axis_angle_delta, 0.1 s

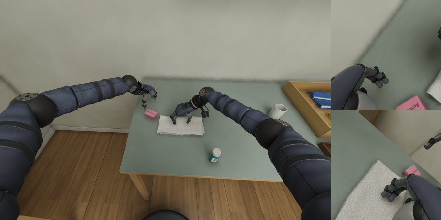R 606 -90 33, 0 0 -100, 3 100 0, 55, tips 15 12 124, 24 82 126, 7 82 125, -10 40 66, -22 39 59. L 684 89 113, 0 0 -100, -88 47 0, 74, tips 15 -2 125, 24 -91 125, 7 -92 125, -10 -40 66, -22 -39 59. Base. Head 0 49. Camera 129 0 677, 66 0 -75, 0 -100 0

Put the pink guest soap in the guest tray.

right position: -0.1 0.0 -0.8; rotation: -0.30 -0.88 -0.37 0.1; gripper: 5.5; thumb: 0.0 0.0 0.0; index: 0.0 0.0 0.0; middle: 0.0 0.0 0.0; ring: 0.0 0.1 -0.1; little: 0.0 0.0 0.0
left gripper: 7.5; thumb: 0.0 0.0 0.0; index: 0.0 0.0 0.0; middle: 0.0 0.0 0.0; ring: 0.0 0.0 0.0; little: 0.1 0.0 -0.1
